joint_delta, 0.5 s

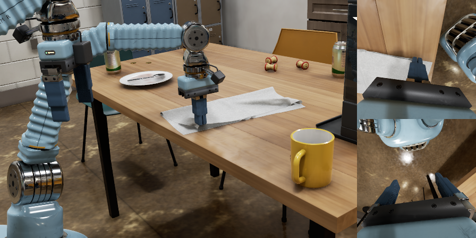R joints -60 18 -5 65 -11 114 51, 312 13 207, 0 0 -100, 0 100 0, 94. L joints -36 17 -58 79 -4 85 106, 475 382 36, 0 0 -100, -81 -58 0, 2. Torso joints 239. Camera 680 -666 439, -23 91 -35, 97 21 -8

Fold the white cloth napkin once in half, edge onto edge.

R500500500501500499500500 L489488499539488472504498
